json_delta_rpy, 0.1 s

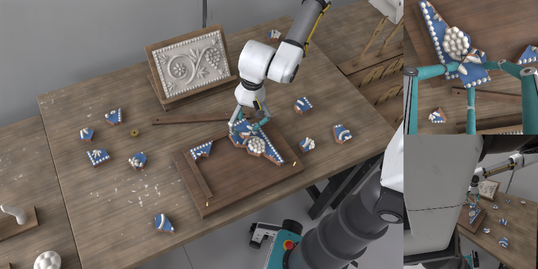R 384 -179 93, 0 0 -100, 99 11 0, 51, tips 0 -31 199, 28 16 199, -28 17 199. Base. Camera 264 446 997, 21 -50 -84, -92 -39 0

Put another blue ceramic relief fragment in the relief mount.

{"arm": {"position": {"x": 5.2, "y": 20.2, "z": -5.6}, "rotation": {"roll": 0.0, "pitch": 0.0, "yaw": -2.6}, "grip": 0.21}}
